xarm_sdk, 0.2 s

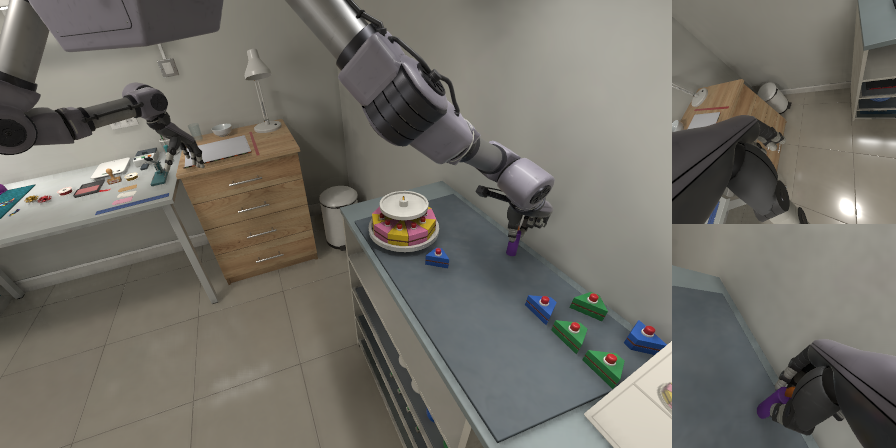R 313 -655 77, 0 0 -100, 96 -27 0, 16, tips 15 31 124, 22 62 125, 5 62 125, -11 40 59, -27 38 54. L 167 305 213, -33 4 -94, -94 5 34, 96, tips 15 12 123, 26 -105 124, 5 -106 125, -16 -106 122, -40 -102 103. Base. Camera -419 -599 604, 69 43 -58, 46 -88 -11
right.set_servo_cartesian([313.3, -654.7, 77.3, -180.0, -0.2, 74.6])
right.set_gripper_position(138)
right.move_thumb(15.1, 31.3, 124.2)
right.move_index(21.8, 62.2, 125.5)
right.move_middle(5.0, 61.6, 125.2)
right.move_ring(-11.5, 40.1, 58.8)
right.move_little(-27.2, 37.7, 54.0)
left.set_servo_cartesian([167.3, 304.9, 212.5, 160.4, 1.3, -93.5])
left.set_gripper_position(850)
left.move_thumb(15.0, 12.0, 123.1)
left.move_index(25.9, -105.4, 124.4)
left.move_middle(5.0, -106.2, 125.3)
left.move_ring(-16.1, -106.3, 121.7)
left.move_little(-39.7, -102.0, 103.2)
base.move(0.0, 0.0, 0.0)

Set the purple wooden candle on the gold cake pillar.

right.set_servo_cartesian([313.4, -651.9, 100.3, -180.0, -0.2, 78.1])
right.set_gripper_position(10)
right.move_thumb(16.2, 44.1, 121.1)
right.move_index(20.8, 55.6, 123.6)
right.move_middle(5.0, 55.0, 122.3)
right.move_ring(-11.4, 41.1, 56.8)
right.move_little(-27.2, 38.8, 52.4)
left.set_servo_cartesian([167.1, 304.6, 212.5, 160.4, 1.3, -93.5])
base.move(-0.2, -0.1, 0.0)
